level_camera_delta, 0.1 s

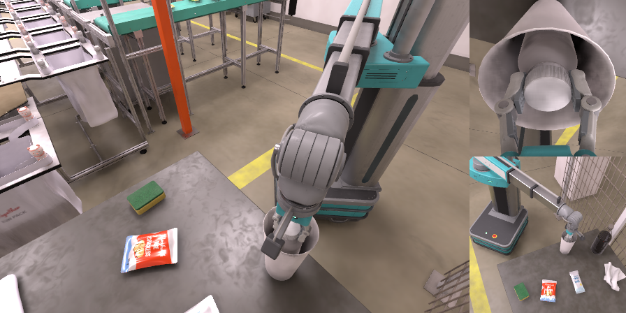R 93 413 212, 0 100 0, -86 0 50, 36. Camera 593, -2 70 71, 100 3 0

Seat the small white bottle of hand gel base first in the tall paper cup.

R500528500500500500466
